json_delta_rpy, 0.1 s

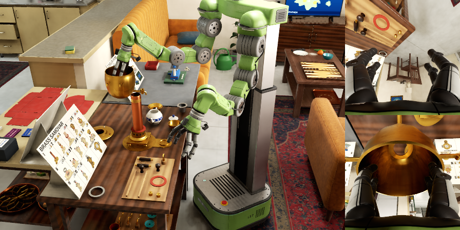R 646 -250 353, 26 -19 -95, 56 83 -1, 112, tips 18 -62 149, 18 66 151, -18 63 151, -18 -69 148. L 608 417 248, 52 2 -85, -4 100 0, 109, tips 18 63 147, 18 -63 147, -18 -63 147, -18 62 147. Base. Camera 1162 1540 1111, -37 -79 -49, -90 43 -2

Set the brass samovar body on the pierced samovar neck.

{"right": {"position": {"x": -1.2, "y": 16.2, "z": 15.3}, "grip": 1.00}}
